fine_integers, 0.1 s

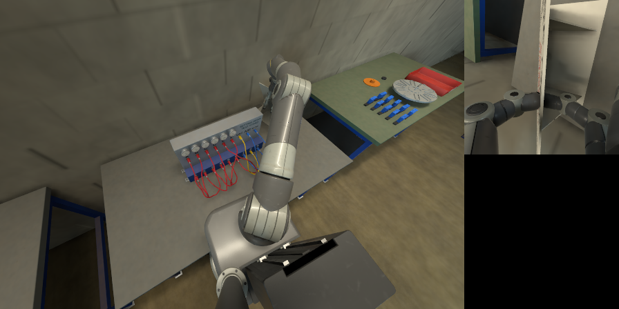R 709 -539 1037, 16 -44 -88, -30 83 -47, 0, tips 0 -12 157, 30 117 163, 0 8 159, -30 121 160. Base. Head -24 56. Camera 5 128 1698, 50 -22 -83, -40 -91 0
70938,-53872,103651,-5111,29277,-7299,0,0,-1181,15681,3034,11720,16344,0,816,15922,-3034,12120,16013,0,0,0,-4157,9858

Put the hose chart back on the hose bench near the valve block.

70858,-53847,104030,-5107,29265,-7314,41,0,675,14336,3034,11120,16744,0,-2201,13472,-3034,11320,16613,4,0,1,-4154,9858
